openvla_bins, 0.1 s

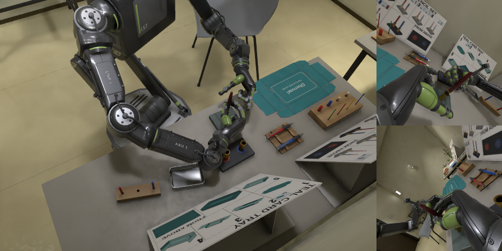R 147 -73 991, -13 -84 53, 99 -9 10, 9, tips 15 34 125, 24 58 126, 7 58 126, -10 43 56, -22 42 51. L 173 -93 1041, -58 80 -17, -80 -52 30, 71, tips 15 12 123, 15 -106 124, 6 -43 76, -10 -40 66, -22 -39 59. Base. Camera 1640, 3 -54 -84

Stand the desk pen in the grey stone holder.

128 128 128 128 128 128 0 128 124 130 129 130 129 128 130 129 128 128 128 128 128 128 128 128 128 128 128 128 155 128 121 129 128 135 129 128 128 128 128 128 128 128 128 128 128 128 128
